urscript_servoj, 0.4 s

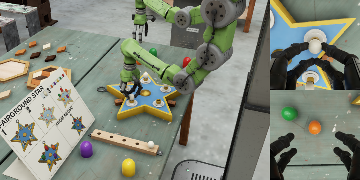R joints 22 19 34 54 130 135 18, 559 -388 176, 0 0 -100, 0 100 0, 82, tips 18 -49 147, 18 49 147, -18 49 147, -18 -49 147. L joints -20 2 17 86 132 132 12, 456 61 85, 0 0 -100, 76 65 0, 20, tips 18 17 147, 18 -18 146, -18 -5 146, -18 5 146. Torso joints 824. Base. Camera 29 1187 941, 28 -77 -57, -94 -34 0
servoj([0.3792, 0.3292, 0.5910, 0.9347, 2.2634, 2.3561, 0.3127]) # right
rq_move(90) # right
set_thumb([0.018, -0.049, 0.147]) # right
set_index([0.018, 0.049, 0.147]) # right
set_middle([-0.018, 0.049, 0.147]) # right
set_ring([-0.018, -0.049, 0.147]) # right
servoj([-0.3454, 0.0264, 0.3029, 1.4981, 2.3023, 2.3032, 0.2097]) # left
rq_move(216) # left
set_thumb([0.018, 0.017, 0.147]) # left
set_index([0.018, -0.018, 0.146]) # left
set_middle([-0.018, -0.005, 0.146]) # left
set_ring([-0.018, 0.005, 0.146]) # left
set_torso([0.824])
set_base([0.000, 0.000, 0.0000])

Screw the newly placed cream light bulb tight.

servoj([0.3797, 0.3282, 0.5914, 0.9354, 2.2635, 2.3562, 0.3123]) # right
rq_move(89) # right
servoj([-0.3654, -0.0202, 0.3622, 1.4823, 2.3007, 2.3020, -0.2744]) # left
rq_move(246) # left
set_thumb([0.018, 0.003, 0.141]) # left
set_index([0.018, 0.002, 0.138]) # left
set_middle([-0.018, 0.011, 0.137]) # left
set_ring([-0.018, -0.011, 0.137]) # left
set_base([0.000, 0.000, -0.0001])
